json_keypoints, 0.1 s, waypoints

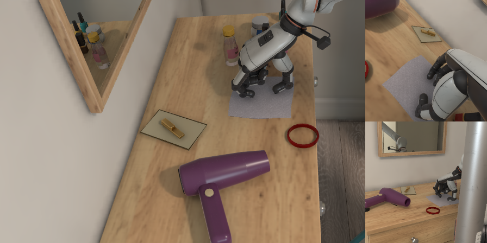R 527 -242 903, 0 0 -100, 97 24 0, 27, tips 23 33 155, 24 100 156, 9 62 105, -14 57 94, -31 56 85. Camera 456 592 1664, 25 -67 -70, -97 -18 -17
{"arm": {"points": [527.2, -242.2, 1022.8, 504.6, -247.8, 902.8, 549.8, -236.5, 902.9], "thumb": [23.1, 33.2, 154.8], "index": [23.7, 100.1, 156.3], "middle": [9.2, 61.9, 104.9], "ring": [-14.0, 57.2, 93.9], "little": [-30.6, 55.6, 84.5]}}

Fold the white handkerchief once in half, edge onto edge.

{"arm": {"points": [527.1, -242.2, 1017.0, 504.9, -247.7, 897.0, 549.3, -236.5, 897.0], "thumb": [23.0, 33.0, 154.8], "index": [23.7, 100.1, 156.2], "middle": [9.2, 62.2, 104.4], "ring": [-14.0, 57.2, 94.1], "little": [-30.3, 55.7, 84.5]}}
